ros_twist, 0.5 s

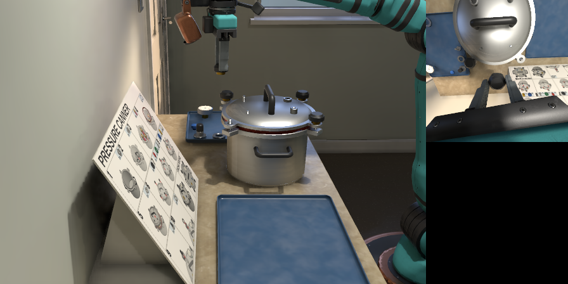R 693 -13 1150, 0 0 -100, -10 99 0, 36. Camera 820 1115 1439, -9 -91 -40, -100 9 0

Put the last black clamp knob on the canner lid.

twist: {linear: {x: -0.019, y: 0.117, z: -0.092}, angular: {x: -0.01, y: 0.00, z: 0.62}}
gripper: {position: 0.026}
